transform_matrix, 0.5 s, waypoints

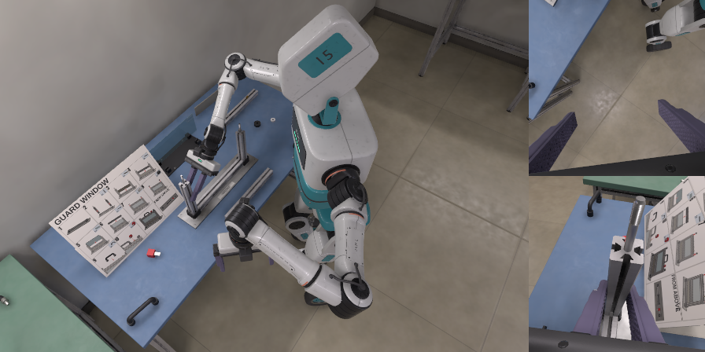R 547 -25 903, 49 51 -71, 72 -70 0, 30. L 361 359 1103, 0 0 -100, -100 0 0, 128. Base. Camera 360 768 2116, -7 -57 -82, -99 15 -1
right matrix: 0.493 0.718 0.491 0.547 0.507 -0.696 0.508 -0.025 0.707 -0.002 -0.707 0.903; gripper: 0.030
left matrix: -0.002 -1.000 0.003 0.361 -1.000 0.002 -0.004 0.359 0.004 -0.003 -1.000 1.103; gripper: 0.128
base: 0.000 0.000 0.000

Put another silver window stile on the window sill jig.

right matrix: 0.491 0.718 0.493 0.546 0.506 -0.696 0.509 -0.026 0.709 -0.001 -0.705 0.877; gripper: 0.000
left matrix: -0.003 -1.000 0.003 0.361 -1.000 0.003 -0.004 0.359 0.004 -0.003 -1.000 1.103
